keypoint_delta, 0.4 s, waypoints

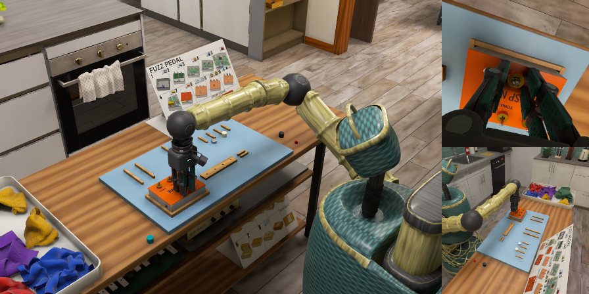R -118 996 1232, 0 100 0, -70 0 -71, 27. Base. Camera 1080, 0 57 83, 100 0 0

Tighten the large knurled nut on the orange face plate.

R499501500464501513539501487 B500500500
